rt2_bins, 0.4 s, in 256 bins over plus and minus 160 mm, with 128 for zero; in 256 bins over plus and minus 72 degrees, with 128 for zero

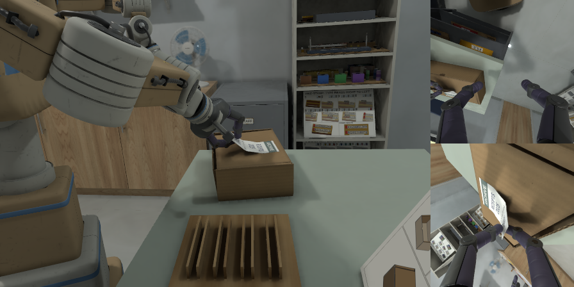R 481 -111 907, 62 49 -61, -74 10 -67, 0, tips 0 -7 145, 0 8 146. L 402 158 937, 33 -24 -91, 14 97 -21, 69, tips 0 43 146, 0 -43 147. Base. Camera 234 -851 1169, 25 91 -33, 96 -28 -7

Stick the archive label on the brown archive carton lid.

0 135 125 118 143 179 125 152 128 111 129 128 151 127 128 128 128 128 128 128 114 128 128 128 128 128 128 128 128 128
